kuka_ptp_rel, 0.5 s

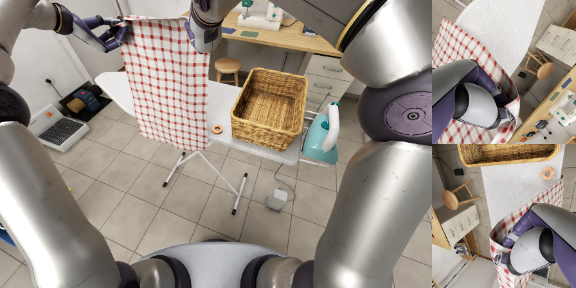R joints -37 27 65 144 -51 10, 591 46 1262, 91 42 -2, 7 -19 -98, 0, tips 16 45 137, 23 56 138, 6 54 139, -12 53 134. L joints 2 29 47 17 60 123, 690 305 1219, 77 -63 4, -13 -9 99, 0, tips 16 -45 137, 23 -57 139, 5 -53 138, -12 -52 134. Camera 45 0 1436, 61 0 -79, -1 -100 0

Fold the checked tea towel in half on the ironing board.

R: PTP_REL {A1 0.19, A2 0.28, A3 -0.58, A4 0.26, A5 -0.13, A6 -0.43}
L: PTP_REL {A1 -0.14, A2 0.60, A3 -1.13, A4 -0.20, A5 0.46, A6 0.33}
